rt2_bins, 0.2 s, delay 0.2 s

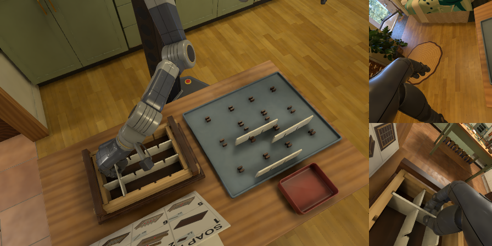R 269 -693 73, -5 -9 -100, -57 -82 10, 0, tips 15 39 124, 23 53 125, 7 54 125, -10 43 56, -22 42 51. L 493 113 266, 0 0 -100, -100 0 0, 96, tips 15 12 123, 21 -106 124, 4 -106 125, -13 -107 122, -28 -104 102. Base. Camera 603 -761 759, -32 40 -86, 83 55 -5

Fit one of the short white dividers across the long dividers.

0 128 128 128 128 128 128 236 128 125 128 128 130 128 128 131 128 128 128 128 128 128 128 128 128 128 128 128 128 0 128 128 128 128 128 128 128 128 128 128 128 128 128 128 128 128 128 128
